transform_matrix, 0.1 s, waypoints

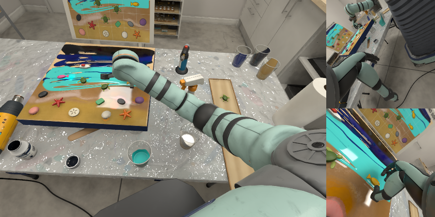R 581 -135 124, 4 -2 -100, 88 -47 4, 20, tips 14 16 90, 14 62 92, 5 36 62. L 271 518 101, -7 -3 -100, -41 91 0, 81, tips 13 16 100, 18 -95 101, 3 -95 102. Base. Head -25 50. Camera 118 -30 611, 49 -27 -83, -42 -91 5
right matrix: 0.468 0.883 0.038 0.581 0.884 -0.467 -0.022 -0.135 -0.002 0.044 -0.999 0.124; gripper: 0.020; thumb: 0.014 0.016 0.090; index: 0.014 0.062 0.092; middle: 0.005 0.036 0.062
left matrix: -0.909 -0.410 -0.069 0.271 -0.409 0.912 -0.031 0.518 0.075 0.000 -0.997 0.101; gripper: 0.081; thumb: 0.013 0.016 0.100; index: 0.018 -0.095 0.101; middle: 0.003 -0.095 0.102
base: 0.000 0.000 0.000
head: -0.435 0.874

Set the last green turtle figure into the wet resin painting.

right matrix: 0.469 0.882 0.047 0.579 0.883 -0.468 -0.026 -0.144 -0.001 0.053 -0.999 0.156; gripper: 0.022; index: 0.014 0.063 0.091
left matrix: -0.909 -0.411 -0.070 0.270 -0.410 0.912 -0.031 0.517 0.077 0.000 -0.997 0.101; thumb: 0.013 0.017 0.100; index: 0.018 -0.096 0.101
head: -0.432 0.873
